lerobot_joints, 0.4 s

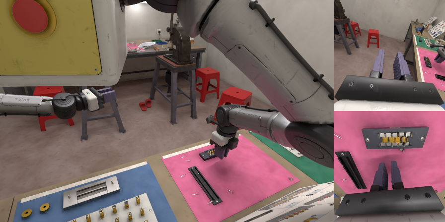R joints -41 43 6 108 39 -67 -19, 175 -470 54, 0 0 -100, 47 -88 0, 12. L joints 28 32 -85 107 -83 -25 116, 371 -43 221, 55 -83 0, -83 -55 0, 24. Torso joints 545. Base. Camera -339 -189 554, 86 -11 -51, -10 -99 3
{"right_j1.pos": -40.9, "right_j2.pos": 43.2, "right_j3.pos": 6.3, "right_j4.pos": 108.2, "right_j5.pos": 39.5, "right_j6.pos": -67.1, "right_j7.pos": -19.3, "right_grip.pos": 12, "left_j1.pos": 27.8, "left_j2.pos": 32.1, "left_j3.pos": -85.0, "left_j4.pos": 107.3, "left_j5.pos": -83.2, "left_j6.pos": -24.7, "left_j7.pos": 116.2, "left_grip.pos": 25, "t1.pos": 545.5, "forward.pos": 0.0, "left.pos": 0.0, "turn_left.pos": 0.0}

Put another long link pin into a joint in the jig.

{"right_j1.pos": -53.1, "right_j2.pos": 42.4, "right_j3.pos": 8.3, "right_j4.pos": 111.4, "right_j5.pos": 37.1, "right_j6.pos": -58.6, "right_j7.pos": -25.6, "right_grip.pos": 12, "left_j1.pos": 27.7, "left_j2.pos": 32.1, "left_j3.pos": -85.0, "left_j4.pos": 107.2, "left_j5.pos": -83.4, "left_j6.pos": -24.7, "left_j7.pos": 116.3, "left_grip.pos": 25, "t1.pos": 546.0, "forward.pos": 0.0, "left.pos": 0.0, "turn_left.pos": 0.0}
